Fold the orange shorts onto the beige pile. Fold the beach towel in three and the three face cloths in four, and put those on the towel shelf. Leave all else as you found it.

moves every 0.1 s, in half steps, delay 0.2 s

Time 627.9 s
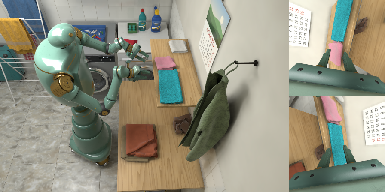C552 R515775509583546530546412508040e438805459 L511775552585547476452588502040e435798604

hold
hold
R498502501 L498502501
R499510498e503508492 L499510498e502508506
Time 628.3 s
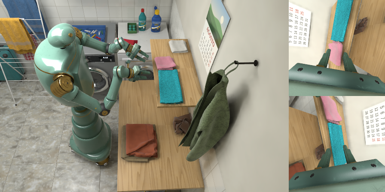C552 R515775509583546530546412507040e438805459 L511775552585547476452588502040e435798604

R499522498e507518486 L499522498e504516509
R500532500e508528488 L500532500e506526510
R501538502e507534491 L501538502e506534508
R500546500e505540487 L500546500e504540509
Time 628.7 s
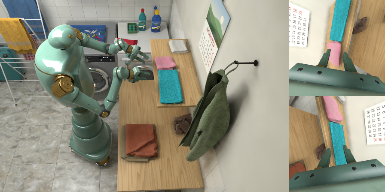C552 R515779509584546530546412507040e439807457 L511778551585547476452588502040e435800605

R498554501e502544484 L499552498e500544511
R498552501e501546487 L499552498e501544508
R500546500e504542494 L498546501e502542506
R500542500e507540495 L498542501e504540505
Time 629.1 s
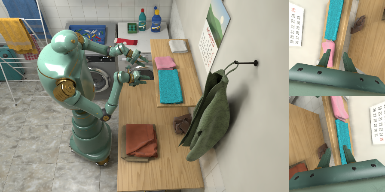C552 R515789509583546530546412507040e440816455 L512789551585547476452588502040e436808607

R500542500e507540495 L500540500e506540504
R499544498e507542495 L500544500e506542504
R499540498e507542497 L500542500e508542503
R500540500e507542497 L500542500e508542503
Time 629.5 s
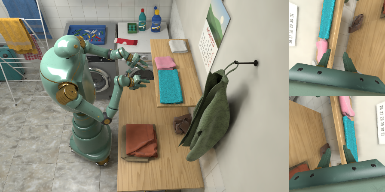C552 R515800509583546530546412507040e441827453 L512800551585547476452588502040e437819608

R500542500e507542495 L500542500e506542504
R498544501e507542497 L498542501e506542504
R498544501e507544497 L498542501e508544503
R500544500e509544496 L500544500e508544503
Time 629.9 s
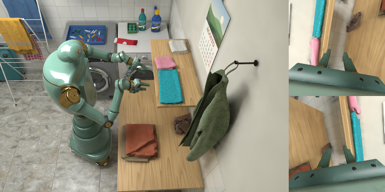C552 R515809509583546530546412507040e442836452 L512809551585547476452588502040e438828609

R500544500e509544496 L500546500e508544503
R500542500e510542498 L500542500e509544501
R498542501e510544498 L497542499e509544501
R498542501e510544498 L497542499e510544503
